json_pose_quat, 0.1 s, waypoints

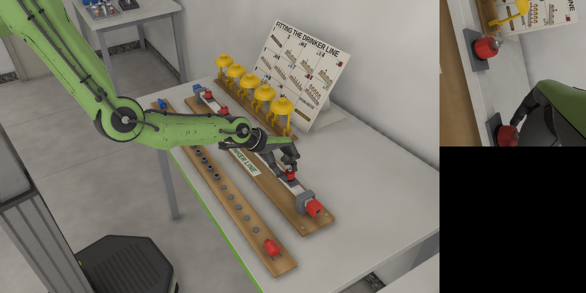R 514 -473 99, 11 -58 -80, 98 19 0, 20, tips 15 22 125, 15 71 125, 6 44 74, -10 40 66. Base. Camera -48 -939 786, 45 63 -63, 78 -62 -7
{"arm": {"position": [0.514, -0.473, 0.099], "rotation": [0.240, 0.606, 0.731, -0.201], "gripper": 0.020, "thumb": [0.015, 0.022, 0.125], "index": [0.015, 0.071, 0.125], "middle": [0.006, 0.044, 0.074], "ring": [-0.010, 0.040, 0.066]}, "base": [0.000, 0.000, 0.000]}

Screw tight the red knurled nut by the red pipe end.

{"arm": {"position": [0.514, -0.473, 0.098], "rotation": [0.238, 0.607, 0.732, -0.199], "gripper": 0.011, "thumb": [0.015, 0.030, 0.125], "index": [0.015, 0.067, 0.125], "middle": [0.006, 0.043, 0.074]}}
